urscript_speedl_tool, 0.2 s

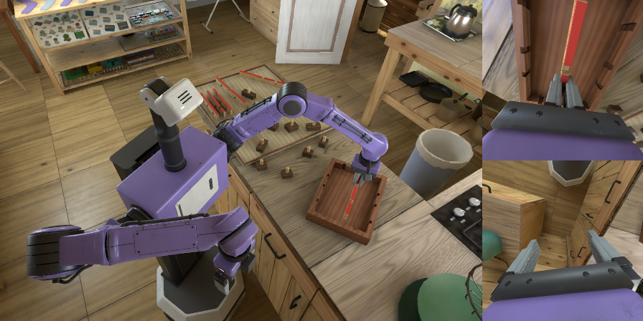R -15 730 281, 0 100 0, 56 0 83, 94. L 459 946 718, 0 100 0, -88 0 47, 11. Base. Camera 1067, 0 75 66, 100 0 0

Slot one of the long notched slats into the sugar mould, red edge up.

speedl(in_tool([0.000, 0.000, 0.000, 0.00, 0.00, 0.00]), a=5) # right
rq_move(0) # right
speedl(in_tool([-0.010, -0.002, 0.072, 0.00, 0.00, 0.00]), a=5) # left
rq_move(255) # left
set_base([0.000, 0.000, 0.00])
